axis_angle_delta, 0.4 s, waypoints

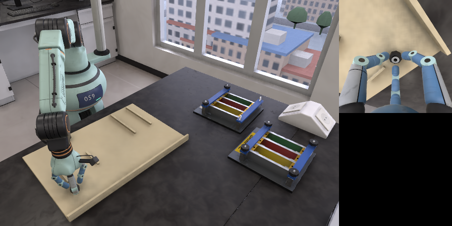R 550 -374 33, 1 0 -100, 18 -98 0, 32, tips 0 -24 146, 21 12 147, -21 12 146. Base. Camera 1169 -585 733, -55 61 -58, 74 67 0

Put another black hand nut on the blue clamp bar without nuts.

position: 0.0 0.0 0.0; gripper: 1.9; thumb: 0.0 0.7 0.0; index: -0.6 -0.3 0.0; middle: 0.6 -0.4 0.0
base: 0.0 0.0 0.0
